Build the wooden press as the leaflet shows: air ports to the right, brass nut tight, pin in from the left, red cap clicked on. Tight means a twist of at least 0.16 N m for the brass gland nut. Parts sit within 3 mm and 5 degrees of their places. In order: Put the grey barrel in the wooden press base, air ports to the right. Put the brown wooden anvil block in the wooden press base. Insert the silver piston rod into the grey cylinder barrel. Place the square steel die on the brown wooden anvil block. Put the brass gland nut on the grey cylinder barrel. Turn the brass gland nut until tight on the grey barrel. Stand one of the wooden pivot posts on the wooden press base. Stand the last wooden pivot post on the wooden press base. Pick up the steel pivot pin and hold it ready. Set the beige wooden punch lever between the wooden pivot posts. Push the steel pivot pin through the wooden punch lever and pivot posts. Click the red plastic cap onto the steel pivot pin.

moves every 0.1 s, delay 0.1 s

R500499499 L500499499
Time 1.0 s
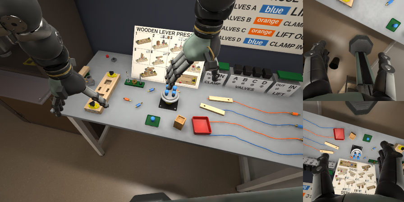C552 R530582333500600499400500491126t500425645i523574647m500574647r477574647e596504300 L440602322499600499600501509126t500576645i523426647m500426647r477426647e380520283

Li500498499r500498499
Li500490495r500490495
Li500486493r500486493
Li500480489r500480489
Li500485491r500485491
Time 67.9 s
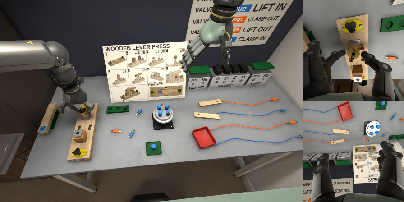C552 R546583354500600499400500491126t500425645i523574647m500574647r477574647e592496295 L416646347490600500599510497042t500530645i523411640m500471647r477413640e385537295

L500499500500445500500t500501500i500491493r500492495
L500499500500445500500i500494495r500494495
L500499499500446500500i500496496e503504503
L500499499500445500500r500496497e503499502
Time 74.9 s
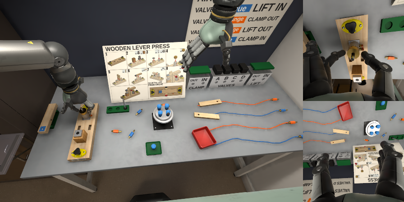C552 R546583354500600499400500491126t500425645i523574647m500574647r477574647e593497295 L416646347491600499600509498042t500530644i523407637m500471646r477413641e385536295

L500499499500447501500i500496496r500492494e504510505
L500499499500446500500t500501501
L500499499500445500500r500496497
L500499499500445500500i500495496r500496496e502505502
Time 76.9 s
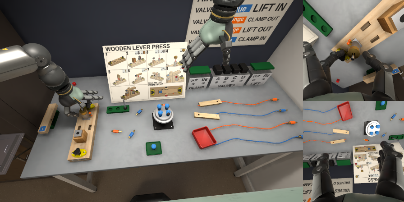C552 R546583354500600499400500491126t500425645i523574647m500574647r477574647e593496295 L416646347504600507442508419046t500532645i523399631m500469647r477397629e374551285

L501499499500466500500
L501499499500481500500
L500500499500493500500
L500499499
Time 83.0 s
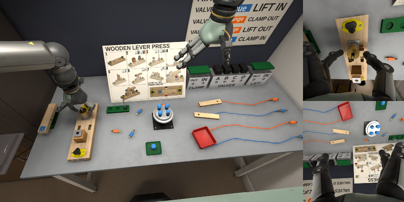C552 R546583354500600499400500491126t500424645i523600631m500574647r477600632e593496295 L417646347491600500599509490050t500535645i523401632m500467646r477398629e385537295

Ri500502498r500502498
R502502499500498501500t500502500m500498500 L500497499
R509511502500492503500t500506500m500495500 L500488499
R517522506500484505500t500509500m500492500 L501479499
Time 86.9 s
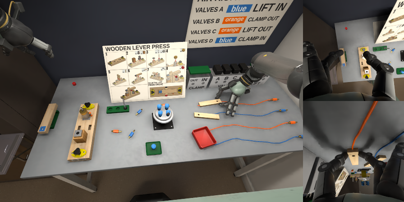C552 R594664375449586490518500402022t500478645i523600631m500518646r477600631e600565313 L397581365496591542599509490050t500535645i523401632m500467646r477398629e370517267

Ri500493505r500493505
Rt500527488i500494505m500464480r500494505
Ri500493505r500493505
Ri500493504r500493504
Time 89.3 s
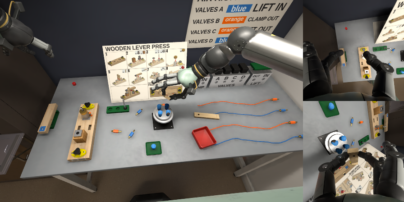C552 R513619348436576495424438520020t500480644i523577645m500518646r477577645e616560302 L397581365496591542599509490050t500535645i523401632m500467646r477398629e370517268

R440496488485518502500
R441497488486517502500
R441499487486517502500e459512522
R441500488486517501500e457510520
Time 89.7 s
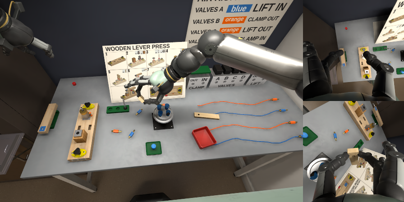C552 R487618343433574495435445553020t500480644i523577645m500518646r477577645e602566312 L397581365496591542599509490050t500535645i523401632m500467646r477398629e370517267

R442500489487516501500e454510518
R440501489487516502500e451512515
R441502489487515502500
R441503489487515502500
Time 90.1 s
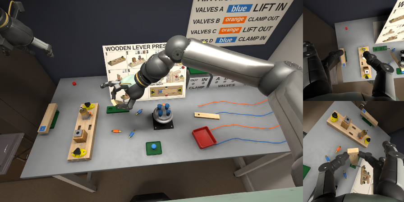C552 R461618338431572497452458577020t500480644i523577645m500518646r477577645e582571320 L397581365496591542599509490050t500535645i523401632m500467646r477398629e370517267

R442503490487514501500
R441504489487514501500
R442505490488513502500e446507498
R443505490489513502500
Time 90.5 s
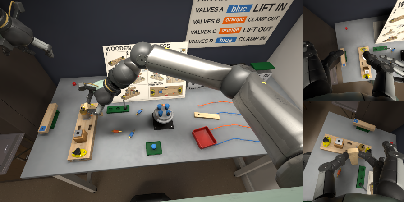C552 R434620334429571497471475592020t500480644i523577645m500518646r477577645e558576322 L397581365496591542599509490050t500535645i523401632m500467646r477398629e370517267

R450504492490511501500
R459504493492509501500
R475508496495507501500
R490515497
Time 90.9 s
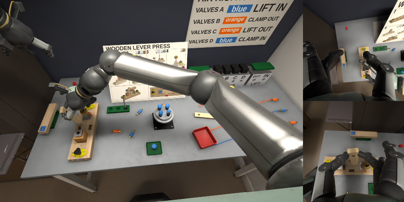C552 R412623331428569497486490599020t500480644i523577645m500518646r477577645e538578319 L398581365496591542599509490050t500535645i523401632m500467646r477398629e371517268

R500515499
R502506500501500501500t500519492i500499500m500470485r500499500
Rt500513496i500497501m500479491r500497501
Rt500511497i500498501m500482493r500499501
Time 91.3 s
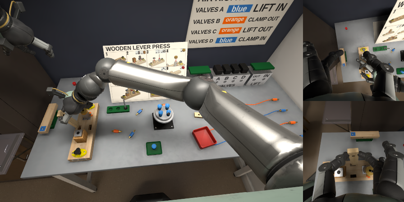C552 R409628330427569498489491599021t500480644i523577645m500518646r477576645e535581317 L398581365496591542599509490050t500535645i523401632m500467646r477398629e371517268

Ri500500501
Rt500512496i500501500r500501499
R502499499
R504499499
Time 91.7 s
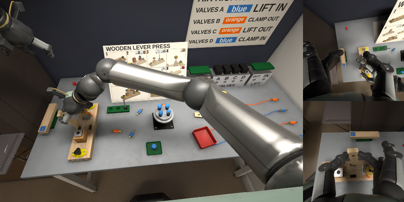C552 R409628330427569498489491599022t500479645i523576646m500518646r477576646e535581317 L398581365496591542599509490050t500535645i523401632m500467646r477398629e371517268

hold
hold
hold
R503501496500501499500
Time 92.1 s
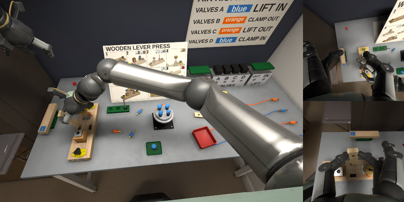C552 R409628330427569498489491599022t500479645i523576646m500518646r477576645e536582317 L398581365496591542599509490050t500535645i523401632m500467646r477398629e371517268

R505504493
R504504494500501499500
R502503497
R500501497
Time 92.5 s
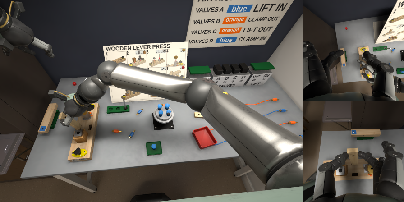C552 R410630329428569499491491599022t500479645i523576646m500518646r477576645e536583317 L398581365496591542599509490050t500535645i523401632m500467646r477398629e371517268

R499501497e497496501
R499500496e497496501
R500500497e498500499
R503501498499500502500
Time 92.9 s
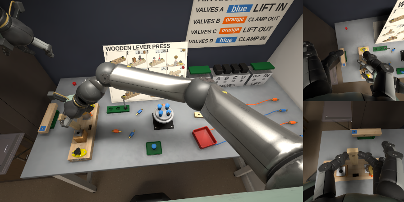C552 R410630328428570499491491599022t500479645i523576646m500518646r477576645e536582317 L398581365496591542599509490050t500535645i523401632m500467646r477398629e371517268

R507502501497500505500
R512503505494500510500t500514495i500501499m500480492r500501500
R516505508493500513500t500516494m500476490
R515509508494500512500t500519492m500473487
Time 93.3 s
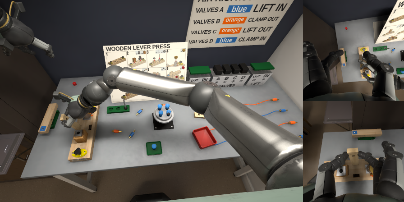C552 R412632329423564496491495600022t500479645i523576646m500518646r477577645e541587316 L398581365496591542599509490050t500535645i523401632m500467646r477398629e371517268

R510509504496499509500t500522491m500469484
R505506501497500505500t500516494i500499501m500477490r500499501
Rt500511496m500482493
hold
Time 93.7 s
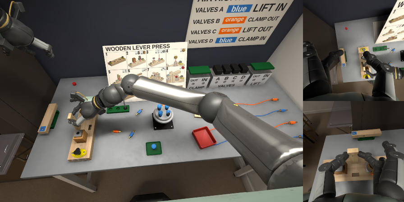C552 R416635331415553492491501600021t500479645i523577645m500518646r477577645e549595314 L398581365496591542599509490050t500535645i523401632m500467646r477398629e370517267

Ri500501500
R502499499t500509497i500501500m500486495
Rt500503499m500495498
Rt500499500i500499500m500501500
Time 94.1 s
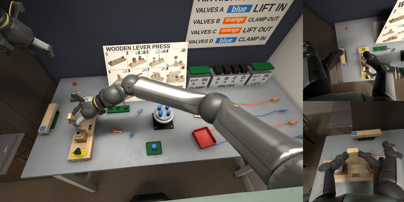C552 R416635331415553492492501600022t500479645i523578646m500518646r477577646e549595314 L398581365496591542599509490050t500535645i523401632m500467646r477398629e371517268

R501498499
Rt500499500
Rt500499500m500501500
Rt500497500m500502500
Rt500493500i500509496m500508500r500509496
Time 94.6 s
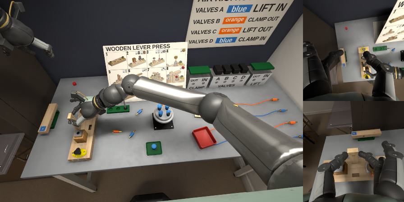C552 R416635331415553492492501600026t500477645i523576646m500520647r477577646e549595314 L398581365496591542599509490050t500535645i523401632m500467646r477398629e371517268

Rt500491500i500514493m500509500r500514492
Rt500494500i500517490r500518489
Ri500516489r500516489
R502495499i500512491r500512491
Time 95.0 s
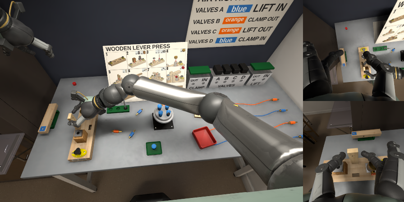C552 R416635331415553492492501600042t500469645i523591638m500529647r477592638e549595314 L398581365496591542599509490050t500535645i523401632m500467646r477398629e371517268

R502486499t500496500i500509493m500504500r500508494
R503477499
R504472499e502486508
R510472500500500498500m500501500
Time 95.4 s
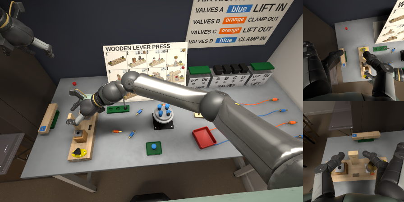C552 R416628331415553492492501600048t500467645i523602630m500532647r477602630e550591316 L398581365496591542599509490050t500535645i523401632m500467646r477398629e371517267

R525476503500500494500
R541479505499500490500
R553480507499500487500
R558482507499501485500e526468511
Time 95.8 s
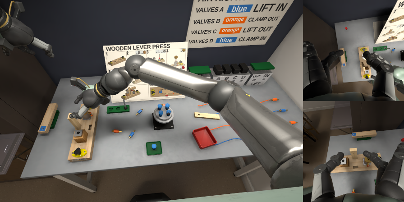C552 R426620333420560492492503600050t500466645i523602629m500533647r477602630e556585319 L398581365496591542599509490050t500535645i523401632m500467646r477398629e371517268

R561483508499501484500e526464510
R562487508499501483500
R561491507499501483500e522466505
R562494508499501483500e525455504
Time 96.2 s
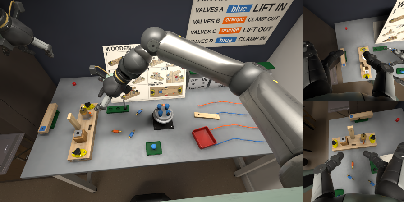C552 R455613337438578493496505600050t500466645i523602629m500533647r477602630e571568323 L397581365496591542599509490050t500535645i523401632m500467646r477398629e370517267

R562498508499501483500e526450501
R563501508499501483500e525447497
R562506508499502483500e521457495
R560509508500502484500r500500499e516465493
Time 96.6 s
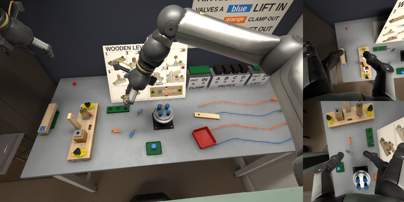C552 R479613340456590493498507600050t500466645i523602629m500533647r477602630e580551322 L397581365496591542599509490050t500535645i523401632m500467646r477398629e370517267

R559513508500501484500e511468493
R560516508500502484500r500501499e509469492
R559519508500502484500e506474493
R557522507501502484500e502480495
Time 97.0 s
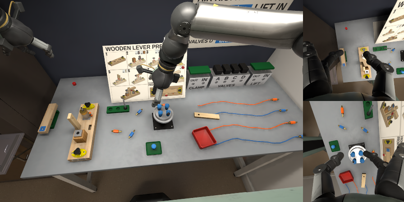C552 R505619344478597494503507600050t500466645i523602629m500533647r477602629e588537319 L397581365496591542599509490050t500535645i523401632m500467646r477398629e370517267

R555525507501502485500e499490498
R555528507501502485500
R554531507501501485500
R551532507501501486500e498510503
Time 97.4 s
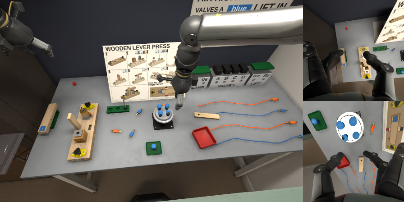C552 R530630348501600495508505600050t500466645i523602629m500533647r477603629e590533317 L397581365496591542599509490050t500535645i523401632m500467646r477398629e370517268

R550533507501502486500e498510503
R545531506502502488500e496513504
R539528504502501489500
R528525503502500492500
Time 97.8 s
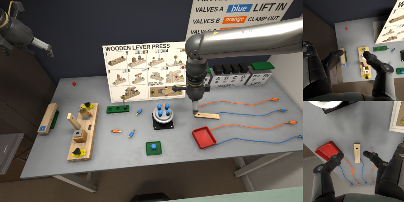C552 R554646351522597496511502599050t500466645i523602629m500533647r477603629e590539318 L397580365496591542599509490050t500535645i523401632m500467646r477398629e370517267

R513526501
R503523499500500499500
R500511499
R500502499
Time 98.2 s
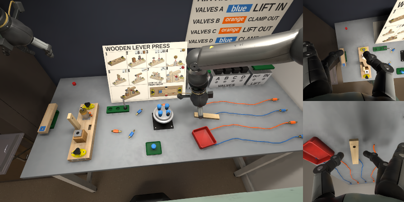C552 R559656352527596497511500599050t500466645i523602629m500533647r477603629e588544319 L397580365496591542599509490050t500535645i523401632m500467646r477398629e370517267

hold
hold
R499506501t500503500m500497500
R497514503t500506500m500494500
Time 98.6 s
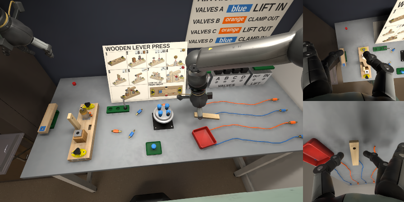C552 R559656352527596497511500599050t500466645i523602629m500533647r477603629e588544319 L397580365496591542599509490050t500535645i523401632m500467646r477398629e370517267

R498517502500501500500t500509500m500491500
R500515500t500511500m500489500
R500509499t500512500m500488500
R501502498t500503499m500496499
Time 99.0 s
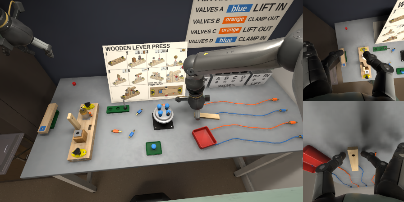C552 R558663353527596496512500599034t500473645i523602629m500525647r477603629e586549320 L397581365496591542599509490050t500535645i523401632m500467646r477398629e370517267

Rt500512496i500498502m500484494r500496504
Rt500521492i500495504m500471486r500494505
Rt500528488i500493506m500463479r500494505
Ri500494505m500464480r500494505
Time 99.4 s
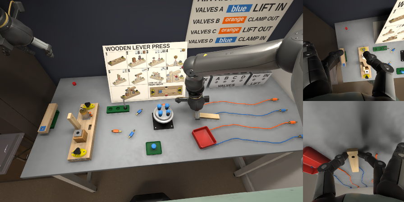C552 R558663353527596496512500599022t500478644i523601631m500517645r477600631e586549321 L397580365496591542599509490050t500535645i523401632m500467646r477398629e370517268

Ri500494505r500494505
Ri500493505r500494505
R501499499r500494504
R501491499
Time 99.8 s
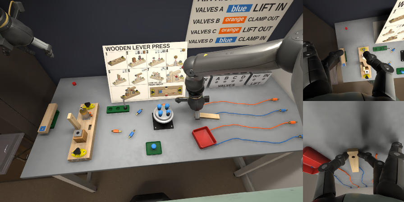C552 R558663353527596496512500599021t500479644i523593637m500517645r477593637e586549321 L397581365496591542599509490050t500535645i523401632m500467646r477398629e370517268

R500480500501500500500t500523490i500496502m500467483r500497502e501486499
R494468505502499499500t500517494i500495503m500475489r500495503e496479500
R488459510504497498500t500511497i500494503m500484494r500494504e490476501
R482452514505497498500i500494503m500483494r500496502e486474501
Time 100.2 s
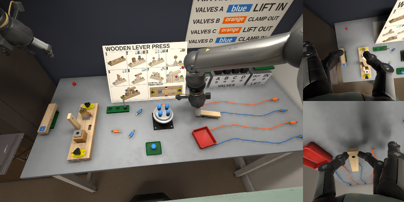C552 R557656354528596498511499599021t500479644i523587641m500518646r477588640e586544320 L397581365496591542599509490050t500535645i523401632m500467646r477398629e370517267

R477447516505496498500e480466500
R471449516506495500500t500512496i500496502r500501499e477462498
R465451516507495503500i500496501r500499500e480468497
R461455513507495505500i500497501r500497501e484476496
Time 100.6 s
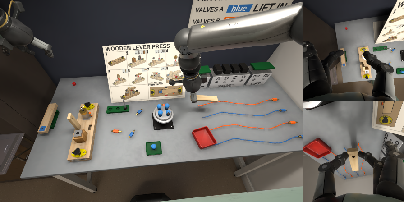C552 R547634362529595508505490599022t500479645i523581644m500518646r477584643e579529319 L397581365496591542599509490050t500535645i523401632m500467646r477398629e370517267

R459456512507494506500i500498501e485479496
R458458508507493506500r500496502e488485497
R455457504507492507500e488486497
R454460499506491507500e486484496
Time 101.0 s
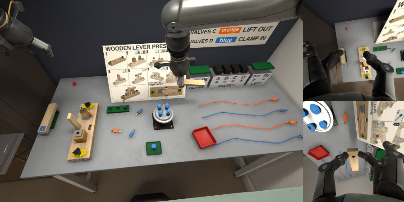C552 R529615368520596521497479598022t500479645i523578645m500518646r477581644e574520317 L397580365496591542599509490050t500535645i523401632m500467646r477398629e370517267

R451462495505490507500e483483495
R449469489503489507500e482487496
R448477483502489507500e481492498
R449492476498488507500e482500502
